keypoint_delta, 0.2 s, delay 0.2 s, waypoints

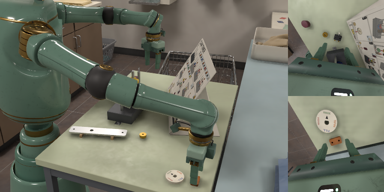R 164 630 747, 0 100 0, 41 0 91, 58. L 42 518 1393, -1 100 0, 68 0 -74, 56. Base. Camera 662, 0 44 90, 100 0 0

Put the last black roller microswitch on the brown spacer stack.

R499499501502500499500499500 L502580488500499500501499500 B500500500
